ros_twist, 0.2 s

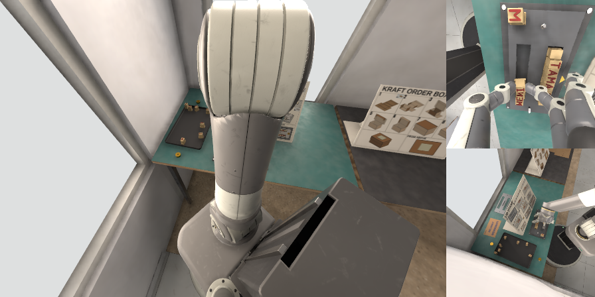R 252 -255 59, -17 -1 -98, 59 -80 -10, 15, tips 0 -21 175, 30 100 175, 0 18 178, -30 98 175. Base. Head -42 54. Camera -6 107 679, 43 -40 -81, -68 -74 0

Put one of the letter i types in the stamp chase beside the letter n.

twist: {linear: {x: -0.001, y: -0.007, z: -0.006}, angular: {x: -0.13, y: 0.18, z: -0.52}}
gripper: {position: 0.000}
thumb: {thumb_x: 0.000, thumb_y: 0.000, thumb_z: 0.000}
index: {index_x: 0.000, index_y: 0.000, index_z: 0.000}
middle: {middle_x: 0.000, middle_y: 0.000, middle_z: 0.000}
ring: {ring_x: 0.000, ring_y: 0.000, ring_z: 0.000}
cmd_vel: {linear: {x: 0.000, y: 0.000}, angular: {z: 0.00}}
head: {pan: 0.00, tilt: 0.00}
